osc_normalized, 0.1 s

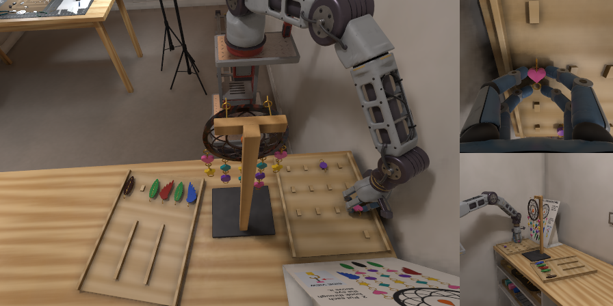R 891 311 827, 1 0 -100, 1 -100 0, 25, tips 18 -20 146, 18 21 146, -18 15 144, -18 -14 145. Base. Camera 1146 -105 1551, -56 1 -83, 6 100 -2

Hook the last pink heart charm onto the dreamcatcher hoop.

[0.000, 0.000, 0.042, 0.000, 0.000, 0.000, 0.84, 0.000, 0.000, 0.000, 0.000, 0.000, 0.000, 0.000, 0.000, 0.000, 0.000, 0.000, 0.000, 0.000, 0.000, 0.000]
